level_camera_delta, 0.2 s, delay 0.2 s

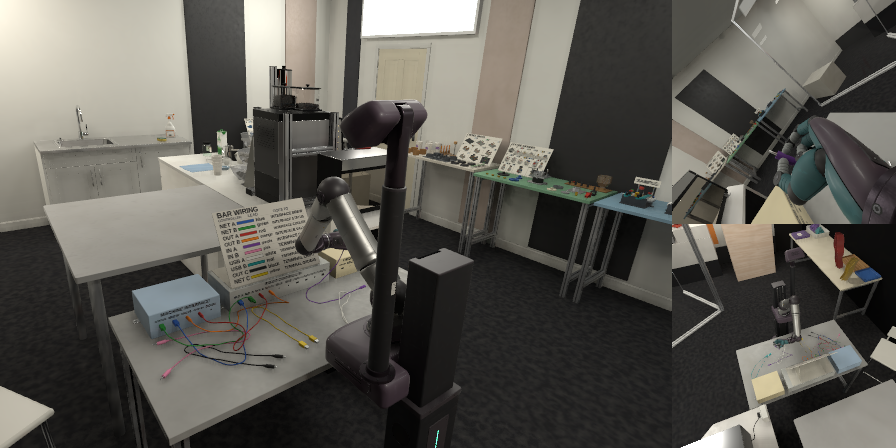R 82 609 1607, 29 5 96, 96 0 -29, 0, tips 18 36 106, 18 56 108, 6 45 62, -10 43 56, -22 42 51. Base. Camera 901, 1 34 94, 100 -4 0

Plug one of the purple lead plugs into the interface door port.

R480374471523493494501t503517490i504484489m500499501r500500500l500500500
